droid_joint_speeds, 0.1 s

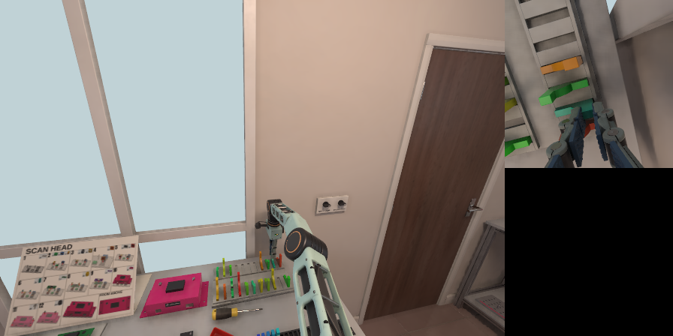R joints 20 77 36 33 -36 77 -91, 718 -130 71, 0 0 -100, 100 -1 0, 13. Torso joints 454. Base. Camera 12 117 758, 94 -18 -28, -19 -98 0

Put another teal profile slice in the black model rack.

[0.00, -0.04, 0.00, 0.02, 0.01, 0.03, 0.00, 0.94, 0.001, 0.000, 0.000, 0.00]
